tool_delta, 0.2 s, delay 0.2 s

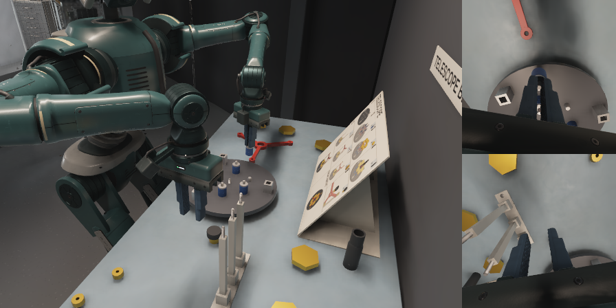R -69 400 482, 0 100 -2, -87 1 48, 26. L 64 475 901, 0 100 1, 65 1 -76, 7. Base. Camera 1382, 1 50 87, 100 -1 0

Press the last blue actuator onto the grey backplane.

R500500500 L440569505499500500493 B500500500
